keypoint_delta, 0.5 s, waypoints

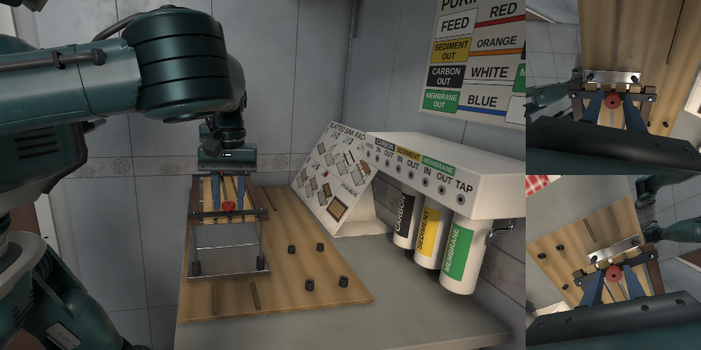R -63 253 594, 1 100 0, -100 1 -2, 36. L -110 252 852, 0 100 1, 100 0 1, 36. Base. Camera 432, 1 31 95, 100 -3 0

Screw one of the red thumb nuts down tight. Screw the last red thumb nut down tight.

R500499498464500499536500500 L500500497466500501534500501 B500500500
